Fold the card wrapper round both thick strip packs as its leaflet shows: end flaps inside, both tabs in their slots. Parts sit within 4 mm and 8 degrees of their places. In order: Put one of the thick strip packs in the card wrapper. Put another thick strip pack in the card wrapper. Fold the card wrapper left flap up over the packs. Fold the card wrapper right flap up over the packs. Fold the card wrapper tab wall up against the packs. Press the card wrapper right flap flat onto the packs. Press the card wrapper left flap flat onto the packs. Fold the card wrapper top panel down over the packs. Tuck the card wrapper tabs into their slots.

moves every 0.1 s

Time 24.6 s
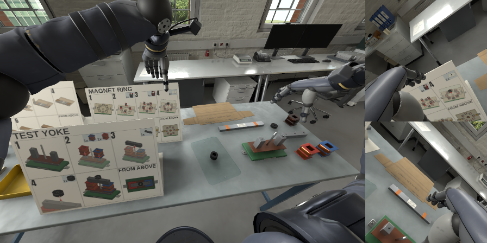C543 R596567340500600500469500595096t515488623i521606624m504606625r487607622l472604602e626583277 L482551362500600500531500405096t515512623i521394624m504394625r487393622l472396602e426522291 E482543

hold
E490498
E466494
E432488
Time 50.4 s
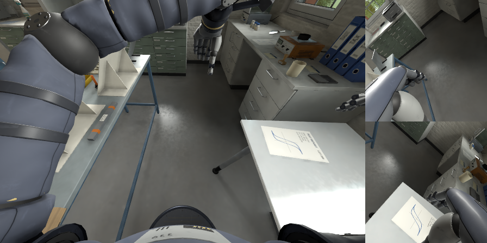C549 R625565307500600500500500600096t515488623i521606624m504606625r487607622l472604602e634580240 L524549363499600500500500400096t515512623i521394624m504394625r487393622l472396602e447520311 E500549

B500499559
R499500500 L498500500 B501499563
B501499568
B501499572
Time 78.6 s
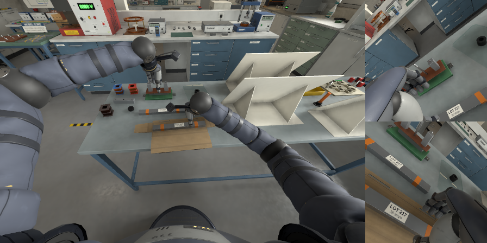C549 R511614354500600500489500599048t515515624i521578626m504579625r487579622l473581609e582598300 L472585383500600500509500400054t515487624i521419625m504418625r488418622l472416609e408541310 E500549

R537497500 L501510499
R535499501 L501514499
R533498502 L501517500
R530499502 L501520500500501500500
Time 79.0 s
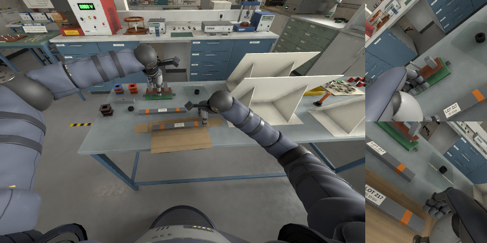C549 R527613355500600500489500599048t515515624i521578626m504579625r487579622l473581609e595597294 L472591383500600499509500400054t515487624i521419625m504418625r488418622l472416609e408544310 E500549

R529499503 L501522500
R527499502 L499523500
R525498502e520492490 L499524500
R522499501 L499525500
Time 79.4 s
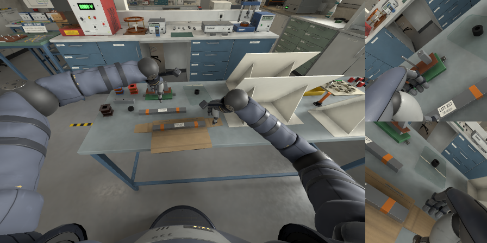C549 R539613356500600500489500599048t515515624i521578626m504579625r487579622l473581609e604594289 L472601383500600499508499400054t515487624i521419625m504418625r488418622l472416609e408549310 E500549

R517499501 L501526500
R509500501 L501526499
R503500500 L501526499501500500500
L500525499
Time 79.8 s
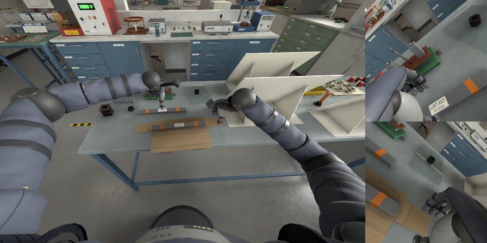C549 R544612356500600500489500599048t515515624i521578626m504579625r487579622l473581609e607593287 L472612383500600500508500400054t515487624i521419625m504418625r488418622l472416610e409554311 E500549

L499522499
L499520499
L500518500
L501515500
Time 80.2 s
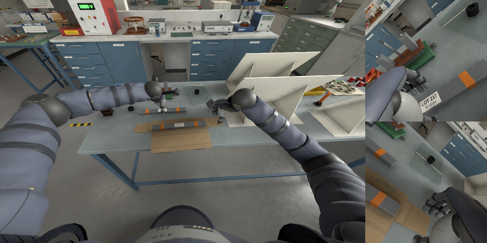C549 R544612356500600500489500599048t515515624i521578626m504579625r487579622l473581609e608593287 L472622382500600500508500400054t515487624i521419625m504418625r488418622l472416609e409559311 E500549

L500512499
L500507499
hold
hold
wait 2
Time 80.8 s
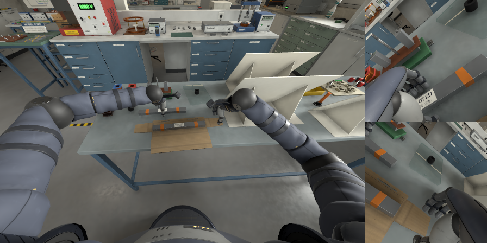C549 R544612356500600500489500599048t515515624i521578626m504579625r487579622l473581609e607593287 L472625382500600500508500400054t515487624i521419625m504418625r488418622l472416609e410560311 E500549

R500501501
hold
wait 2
L499500501t500495500i500505500m500505500r500505500l500504500
L499501502
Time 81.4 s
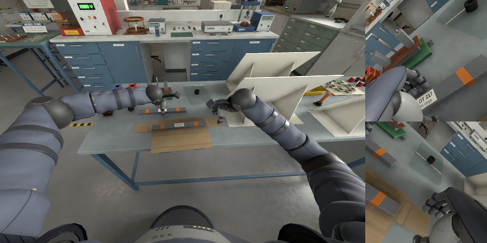C549 R544613356500600500489500599048t515515624i521578626m504579625r487579622l473581609e607593287 L472625382500600500508500400052t515487624i521420625m504419625r488419622l472417610e410560311 E500549

L499501502499500500500t500495500i500505500m500505500r500505500l500504500
Lt500496500i500505500m500505500r500505500l500504500
L500500501t500496500i500505500m500505500r500505500
Lt500496500i500504500m500505500r500505500l500504500
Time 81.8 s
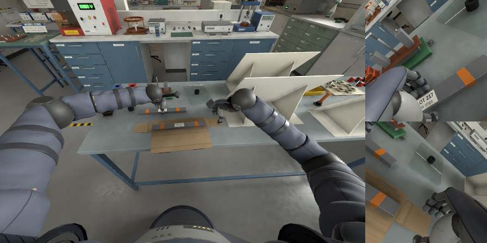C549 R544613356500600500489500599048t515515624i521578626m504579625r487579622l473581609e607593287 L472625383500600499508499400041t515481624i521426625m504426625r488425622l472422610e410561311 E500549

Lt500496500i500504500m500505500r500505500l500503500
Lt500496500i500504500m500505500r500505500l500504500
Lt500496500i500504500m500505500r500505500l500504500
Lt500495500i500504500m500505500r500505500l500504500
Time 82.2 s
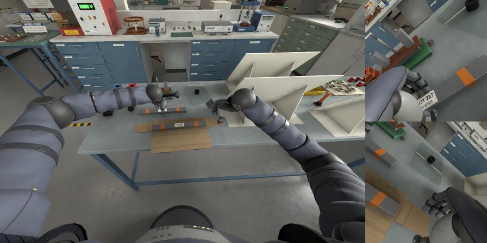C549 R544613356500600500489500599048t515515624i521578626m504579625r487579622l473581609e607593287 L472625383500600499508499400029t515476625i521432625m504432625r488432622l472427610e410561311 E500549

Lt500495500i500504500m500501500r500505500l500505500
Lt500500499i500502500r500500499l500505500
Lt500488497i500505499m500504499r500503499l500507500
Lt502476493i500510497m500508498r500504499
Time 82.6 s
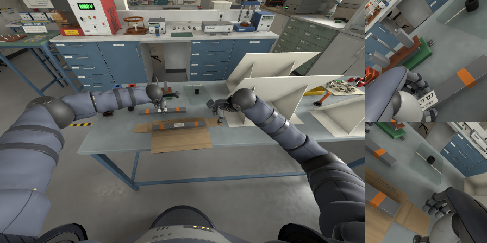C549 R544613356500600500489500599048t515515624i521578626m504579625r487579622l473581609e607593287 L472625383500600499508499400027t515475624i521433625m504433626r487433622l472433610e410561311 E500549

Lt503468488i499515495m500510496r500504499
Lt503469489r501505499
Li499516495m500511496l500501500
hold
L500499500
L500497500
L501493499
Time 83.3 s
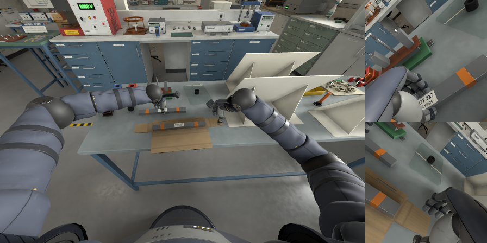C549 R544613356500600500489500599048t515515624i521578626m504579625r487579622l473581609e607593287 L472625383500600499507499400024t515473624i520434625m503434626r488434622l472437610e410560311 E500549

L502490499
L502486499501499500500
L503485499
L502487499
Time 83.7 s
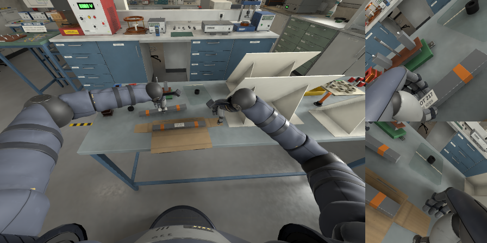C549 R544613356500600500489500599048t515515624i521578626m504579625r487579622l473581609e608593286 L473623382499600499508500400024t517473625i520433625m503435626r488436622l472437610e410559311 E500549

L501488499
Lt500469488i500517494m501510496r500504499
hold
hold
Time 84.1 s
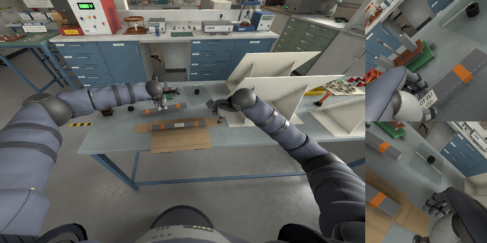C549 R544613356500600500489500599048t515515624i521578626m504579625r487579622l473581609e608593286 L473621382500600499508500400024t517473625i520433625m503435626r488436622l472437610e410558311 E500549

hold
L501495499
L501494498t499469488
hold
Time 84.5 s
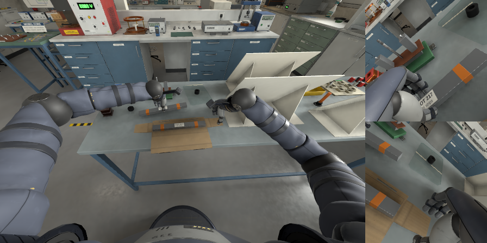C549 R544613356500600500489500599048t515515624i521578626m504579625r487579622l473581609e608593286 L473620382500600500508500400024t517473625i520434625m504435626r488436622l472437610e410558311 E500549

hold
hold
L504495497500500501500
L509494494500501502500
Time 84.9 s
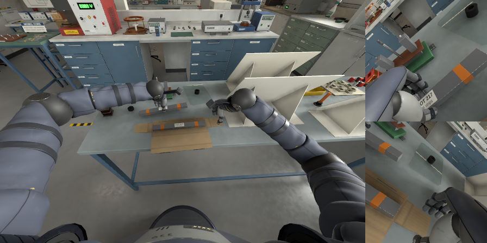C549 R544613356500600500489500599048t515515624i521578626m504579625r487579622l473581609e608593286 L474620382499600499508500400024t517473625i520434625m504435626r488436622l472437610e411558311 E500549

L514494492t498469488
L516494490500501502500
L517495489499502503500
L517496488
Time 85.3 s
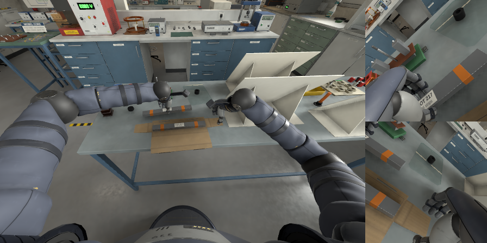C549 R544613356500600500489500599048t515515624i521578626m504579625r487579622l473581609e607593286 L481620378495600499506499400024t516473625i520434625m504434626r488435622l472437610e414557313 E500549

L519496487500502502500
L518496487500502503500
L519497487
L518498487500501502500
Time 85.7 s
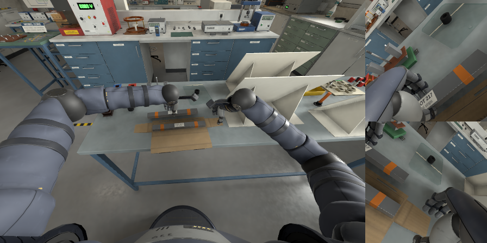C549 R544613356500600500489500599048t515515624i521578626m504579625r487579622l473581609e607593286 L488620373493600499504499400024t516473625i520434625m504434626r488435622l472437610e420557314 E500549

L517498488
L515497489500501502500
L512497490
L510497492500501501500
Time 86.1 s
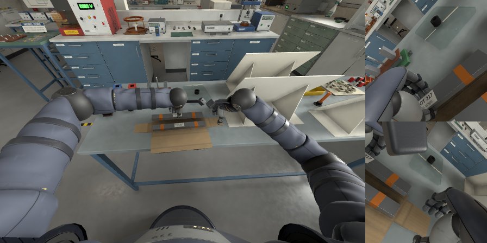C549 R544613356500600500489500599048t515515624i521578626m504579625r487579622l473581609e607593286 L495621368490600499502499400024t516473625i520434625m504434626r488435622l472437610e424557316 E500549

hold
L502496498
hold
hold
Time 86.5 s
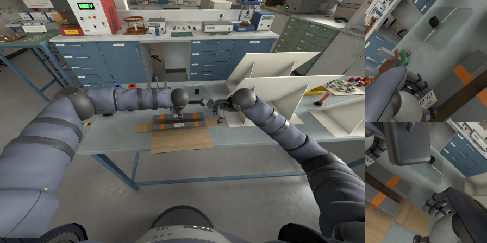C549 R544613356500600500489500599048t515515624i521578626m504579625r487579622l473581609e607593286 L496621368490599499502499400024t516473625i520434625m504434626r488435622l472437610e426557316 E500549

hold
L500497498
L500498498500499501500
L500498498500498501500
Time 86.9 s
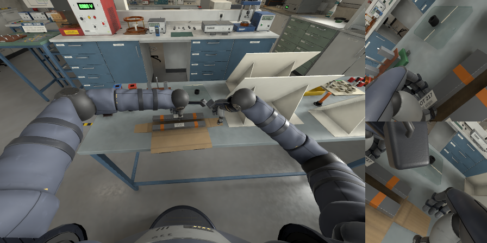C549 R544613356500600500489500599048t515515624i521578626m504579625r487579622l473581609e608593286 L496622367490599498503499400024t516473625i520434625m504434626r488435622l472437610e426557316 E500549

L500498498
L500499498501499501500
L500500498t498470488r500505498
L501501498500499500500
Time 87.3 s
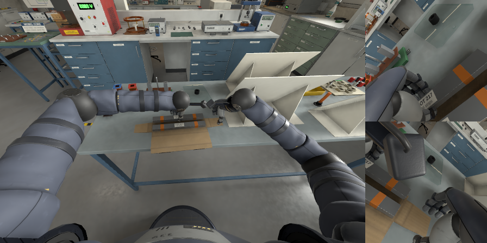C549 R544613356500600500489500599048t515515624i521578626m504579625r487579622l473581609e607593286 L496623367489599499504499400024t516473625i520434625m504434626r488435622l472437610e427558316 E500549

L501500499
L501499499
L500499499
L499499499
